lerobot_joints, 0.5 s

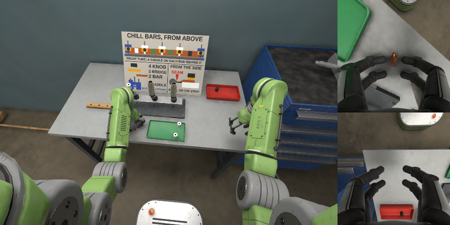R joints 13 -23 89 45 124 142 21, 473 -287 884, 0 0 -100, -1 100 0, 40, tips 18 -28 147, 18 28 147, -18 28 146, -18 -28 146. L joints 5 4 25 77 129 135 68, 509 236 760, 0 0 -100, -56 83 0, 28, tips 18 22 131, 18 -22 131, -18 -22 131, -18 22 131. Torso joints 669. Base. Head 5 55. Camera 105 6 1505, 57 5 -82, 9 -100 0
{"right_j1.pos": 12.9, "right_j2.pos": -23.3, "right_j3.pos": 88.8, "right_j4.pos": 44.9, "right_j5.pos": 124.5, "right_j6.pos": 142.2, "right_j7.pos": 20.9, "right_grip.pos": 32, "right_thumb_x.pos": 18.4, "right_thumb_y.pos": -28.2, "right_thumb_z.pos": 146.7, "right_index_x.pos": 18.4, "right_index_y.pos": 27.9, "right_index_z.pos": 146.6, "right_middle_x.pos": -18.4, "right_middle_y.pos": 27.7, "right_middle_z.pos": 146.3, "right_ring_x.pos": -18.4, "right_ring_y.pos": -28.4, "right_ring_z.pos": 146.2, "left_j1.pos": 5.1, "left_j2.pos": 4.2, "left_j3.pos": 25.1, "left_j4.pos": 77.5, "left_j5.pos": 129.2, "left_j6.pos": 135.5, "left_j7.pos": 68.3, "left_grip.pos": 22, "left_thumb_x.pos": 18.3, "left_thumb_y.pos": 21.9, "left_thumb_z.pos": 130.9, "left_index_x.pos": 18.4, "left_index_y.pos": -22.1, "left_index_z.pos": 130.8, "left_middle_x.pos": -18.4, "left_middle_y.pos": -22.1, "left_middle_z.pos": 130.8, "left_ring_x.pos": -18.4, "left_ring_y.pos": 22.3, "left_ring_z.pos": 130.8, "t1.pos": 669.0, "forward.pos": 0.0, "left.pos": 0.0, "turn_left.pos": 0.0, "pan.pos": 4.9, "tilt.pos": 54.9}

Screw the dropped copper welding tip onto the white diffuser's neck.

{"right_j1.pos": 12.9, "right_j2.pos": -23.3, "right_j3.pos": 88.8, "right_j4.pos": 44.8, "right_j5.pos": 124.5, "right_j6.pos": 142.2, "right_j7.pos": 20.9, "right_grip.pos": 32, "right_thumb_x.pos": 18.4, "right_thumb_y.pos": -28.3, "right_thumb_z.pos": 146.7, "right_index_x.pos": 18.4, "right_index_y.pos": 28.0, "right_index_z.pos": 146.5, "right_middle_x.pos": -18.4, "right_middle_y.pos": 27.8, "right_middle_z.pos": 146.2, "right_ring_x.pos": -18.4, "right_ring_y.pos": -28.5, "right_ring_z.pos": 146.2, "left_j1.pos": 5.1, "left_j2.pos": 4.3, "left_j3.pos": 24.8, "left_j4.pos": 77.5, "left_j5.pos": 129.5, "left_j6.pos": 135.0, "left_j7.pos": 68.6, "left_grip.pos": 22, "left_thumb_x.pos": 18.3, "left_thumb_y.pos": 21.5, "left_thumb_z.pos": 131.0, "left_index_x.pos": 18.4, "left_index_y.pos": -22.1, "left_index_z.pos": 131.0, "left_middle_x.pos": -18.4, "left_middle_y.pos": -21.0, "left_middle_z.pos": 130.8, "left_ring_x.pos": -18.4, "left_ring_y.pos": 21.3, "left_ring_z.pos": 130.7, "t1.pos": 668.9, "forward.pos": 0.1, "left.pos": 0.1, "turn_left.pos": 0.0, "pan.pos": 5.0, "tilt.pos": 54.9}
